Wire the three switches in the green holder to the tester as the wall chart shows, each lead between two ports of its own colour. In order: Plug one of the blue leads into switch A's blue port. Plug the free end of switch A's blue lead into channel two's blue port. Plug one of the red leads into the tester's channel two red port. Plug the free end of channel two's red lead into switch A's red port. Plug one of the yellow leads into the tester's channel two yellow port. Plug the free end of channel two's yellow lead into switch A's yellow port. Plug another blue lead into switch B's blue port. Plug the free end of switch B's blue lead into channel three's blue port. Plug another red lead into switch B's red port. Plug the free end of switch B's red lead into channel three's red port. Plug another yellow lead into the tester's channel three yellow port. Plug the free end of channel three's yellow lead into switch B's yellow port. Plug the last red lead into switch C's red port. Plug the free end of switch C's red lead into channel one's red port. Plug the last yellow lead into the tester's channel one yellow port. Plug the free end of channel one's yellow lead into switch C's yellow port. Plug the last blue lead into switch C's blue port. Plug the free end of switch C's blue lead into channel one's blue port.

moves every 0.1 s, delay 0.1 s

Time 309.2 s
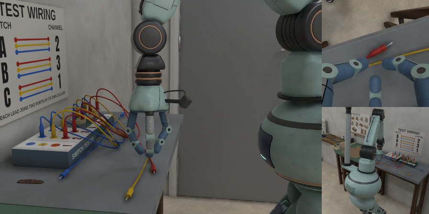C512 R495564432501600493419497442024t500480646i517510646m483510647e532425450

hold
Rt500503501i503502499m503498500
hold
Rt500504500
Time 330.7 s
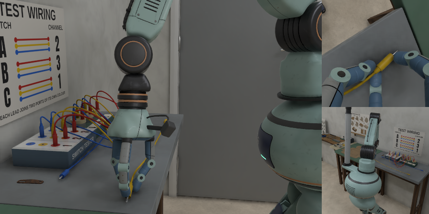C512 R487572403498597477407490463020t500492649i532519648m493505647e525435437

R500501499506500499500t500500498
hold
R498500498
hold
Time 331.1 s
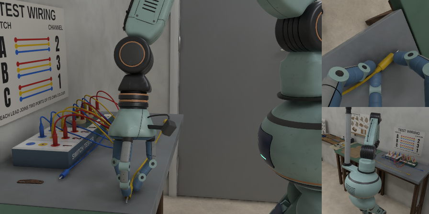C512 R487572402498598479408490463020t500492647i532519648m492504647e525435438

hold
R500499500493500501500
R501499500486500502500
R500499502484500502500
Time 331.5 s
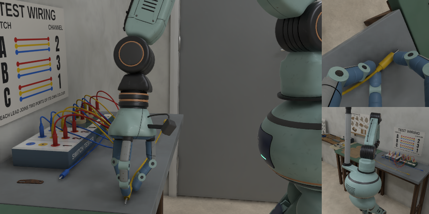C512 R487571402497596472408487464020t500492647i532519648m492504647e525435439

R499498502483500502500
R500498501481500503500
R500498501476500504500
R499498502470500505500
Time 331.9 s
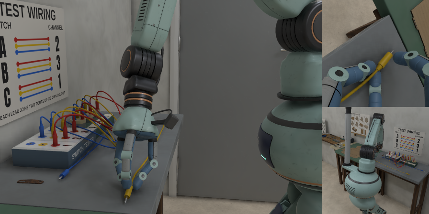C512 R487571402494585448408475469020t500492647i532519648m492504647e522436446

R498500503468500505500
R498501503470501504500
R499501502481501503500
hold
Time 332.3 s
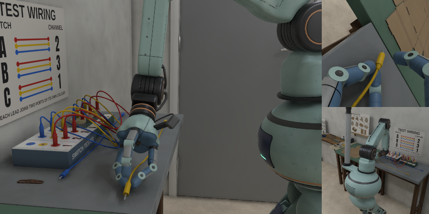C512 R487570402489556418410459485020t500492647i532519648m492504647e512448456

R501500499
hold
hold
hold
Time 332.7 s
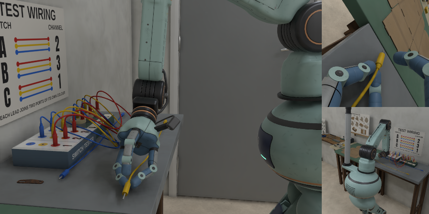C512 R487570402488554416410458486020t500492647i532519648m492504647e510451458

Ri491494499
Ri492495502
Ri492495502
Ri492495501
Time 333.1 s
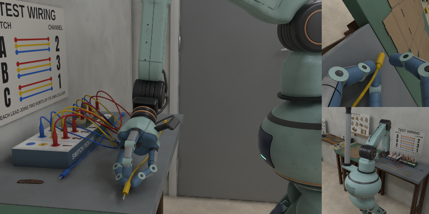C512 R487570402488554416410458486015t500492647i526515648m492504647e510451458

Ri489494498
Ri489493497
Ri492495498
hold
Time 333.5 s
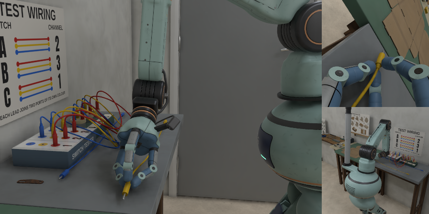C512 R487570402488554416410458486007t500492647i515509647m492504647e510451458

hold
hold
Rm501500500
Rm502500500
